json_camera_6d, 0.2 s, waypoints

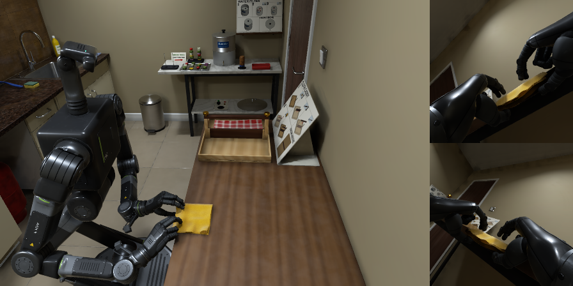R -143 311 1080, 66 -4 75, 29 -91 -31, 37, tips 15 22 125, 24 74 126, 7 73 126, -10 40 66, -21 39 60. L -139 264 1155, 95 30 9, -30 79 54, 36, tips 15 -21 124, 24 -72 125, 7 -72 125, -10 -40 66, -21 -39 59. Base. Camera 833, -4 -84 -54
{"right": {"position": [-0.143, 0.311, 1.080], "rotation": [-0.694, -0.416, 0.587, 0.286, -0.908, -0.306], "gripper": 0.037, "thumb": [0.015, 0.022, 0.125], "index": [0.024, 0.074, 0.126], "middle": [0.007, 0.073, 0.126], "ring": [-0.010, 0.040, 0.066], "little": [-0.021, 0.039, 0.060]}, "left": {"position": [-0.139, 0.264, 1.155], "rotation": [-0.088, 0.539, -0.838, -0.297, 0.789, 0.538], "gripper": 0.036, "thumb": [0.015, -0.021, 0.124], "index": [0.024, -0.072, 0.125], "middle": [0.007, -0.072, 0.125], "ring": [-0.010, -0.040, 0.066], "little": [-0.021, -0.039, 0.059]}, "base": [0.000, 0.000, 0.000]}

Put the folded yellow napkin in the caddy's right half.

{"right": {"position": [-0.144, 0.310, 1.079], "rotation": [-0.697, -0.450, 0.558, 0.333, -0.893, -0.304], "gripper": 0.030, "thumb": [0.015, 0.025, 0.124], "index": [0.024, 0.070, 0.125], "middle": [0.007, 0.070, 0.125], "ring": [-0.010, 0.041, 0.066], "little": [-0.021, 0.039, 0.059]}, "left": {"position": [-0.139, 0.263, 1.154], "rotation": [-0.080, 0.536, -0.840, -0.348, 0.775, 0.528], "gripper": 0.029, "thumb": [0.015, -0.024, 0.124], "index": [0.024, -0.069, 0.125], "middle": [0.007, -0.069, 0.125], "ring": [-0.010, -0.040, 0.066], "little": [-0.022, -0.039, 0.059]}, "base": [0.000, 0.000, 0.000]}
